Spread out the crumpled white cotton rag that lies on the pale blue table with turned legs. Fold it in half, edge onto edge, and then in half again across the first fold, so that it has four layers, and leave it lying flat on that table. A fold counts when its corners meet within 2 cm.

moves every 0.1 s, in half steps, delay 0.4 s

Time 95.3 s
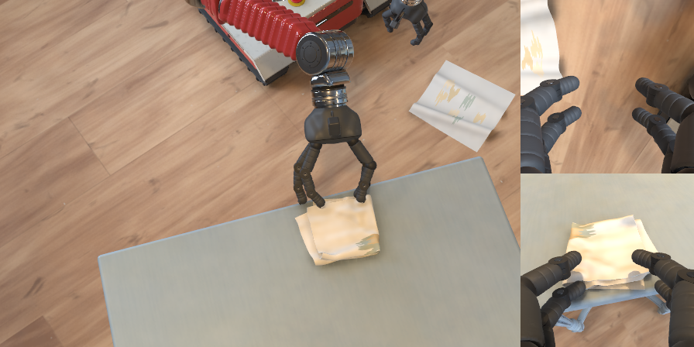C565 R520836393508554416400502491050t519466647i518533647m482559646r482467647e462825501 L577999585500600500419500559057t518536647i518463647m482463646r482537646e589937666

Rm500493501
R500496500m500493501
R500492500500498500500
R502490502500492500500m500501500
R504488506500488500500m500504500
hold
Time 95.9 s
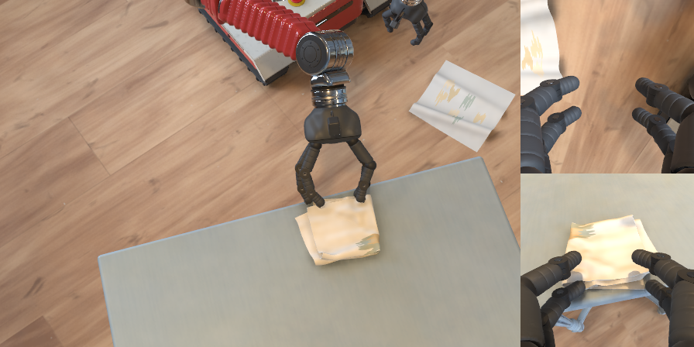C565 R520836393508554416400501492050t519466647i518533647m482549647r482467647e463825501 L577999585500600500419500559057t518536647i518463647m482463646r482537646e589937666

R500494502
Rm500502500
hold
Rm500491499
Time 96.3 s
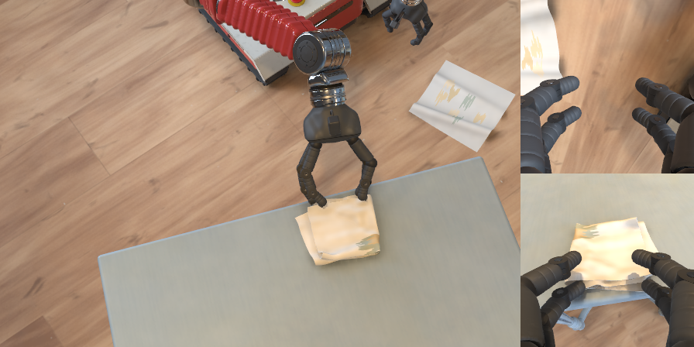C565 R521835393513555417401501486050t519466647i518533647m482548647r482467647e461825501 L577999585500600500419500559057t518536647i518463647m482463646r482537646e589937666

Rm500487500
Rm500487500
Rm500493500
hold
hold
